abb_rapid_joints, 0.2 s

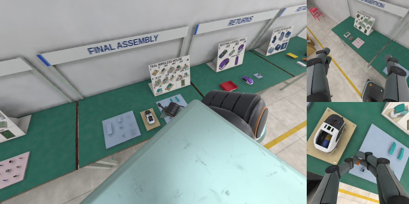R joints -34 28 122 7 -65 96, 337 -362 96, 40 -16 -90, 16 -96 25, 0, tips 0 -8 145, 12 6 145, -12 12 147. L joints 54 146 142 -60 71 -39, 304 375 701, 63 38 -68, 39 -91 -14, 126, tips 0 75 145, 12 -74 147, -12 -74 147. Torso joints 872. Base. Head -42 56. Camera 103 -49 814, 42 -37 -83, -67 -74 0
T_ROB_R: MoveAbsJ [-33.7,28.2,121.7,6.5,-65.0,96.4], vmax, fine, tool0;
T_ROB_R: g_MoveTo 0.0;
T_ROB_R: Set_thumb [0.0,-7.7,145.3];
T_ROB_R: Set_index [11.5,5.6,145.1];
T_ROB_R: Set_middle [-11.5,11.6,147.5];
T_ROB_L: MoveAbsJ [53.8,146.1,141.7,-60.0,71.1,-39.1], vmax, fine, tool0;
T_ROB_L: g_MoveTo 126.1;
T_ROB_L: Set_thumb [0.0,75.1,145.4];
T_ROB_L: Set_index [11.5,-74.1,146.5];
T_ROB_L: Set_middle [-11.5,-74.1,146.5];
Set_torso [872.1];
Set_base [0.0,0.0,0.0];
Set_head [-42.0,55.9];

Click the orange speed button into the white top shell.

T_ROB_R: MoveAbsJ [-25.6,12.7,119.2,-2.6,-70.6,85.5], vmax, fine, tool0;
T_ROB_R: g_MoveTo 0.1;
T_ROB_R: Set_thumb [0.0,-4.8,144.2];
T_ROB_R: Set_index [11.5,6.2,145.7];
T_ROB_R: Set_middle [-11.5,6.6,145.9];
T_ROB_L: MoveAbsJ [53.7,146.3,141.7,-60.0,70.9,-39.2], vmax, fine, tool0;
Set_base [0.0,0.2,0.0];
